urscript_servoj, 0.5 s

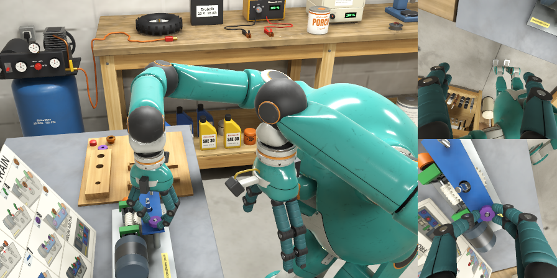R joints 127 40 -75 83 104 -95 -69, 515 2 93, -1 0 -100, -78 63 1, 19, tips 0 -21 145, 12 16 146, -12 15 146. L joints 136 89 -70 112 -57 111 -30, 394 266 229, 0 0 -100, 0 -100 0, 126, tips 0 75 145, 12 -74 147, -12 -74 147. Torso joints 385. Base. Camera 716 741 742, -35 -78 -51, -91 41 -1
servoj([2.2117, 0.6954, -1.3155, 1.4498, 1.8196, -1.6642, -1.2089]) # right
rq_move(217) # right
set_thumb([0.000, -0.021, 0.145]) # right
set_index([0.012, 0.016, 0.146]) # right
set_middle([-0.012, 0.015, 0.146]) # right
servoj([2.3775, 1.5620, -1.2148, 1.9485, -0.9880, 1.9343, -0.5258]) # left
rq_move(0) # left
set_thumb([0.000, 0.075, 0.145]) # left
set_index([0.012, -0.074, 0.147]) # left
set_middle([-0.012, -0.074, 0.147]) # left
set_torso([0.385])
set_base([0.000, 0.000, 0.0000])

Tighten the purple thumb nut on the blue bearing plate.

servoj([2.2970, 0.7206, -1.4349, 1.4642, 1.9029, -1.5802, -0.0241]) # right
rq_move(247) # right
set_thumb([0.000, -0.001, 0.136]) # right
set_index([0.012, -0.001, 0.140]) # right
set_middle([-0.012, 0.001, 0.140]) # right
servoj([2.3840, 1.5619, -1.2115, 1.9466, -0.9848, 1.9401, -0.5229]) # left
set_torso([0.382])
set_base([0.000, 0.000, -0.0001])
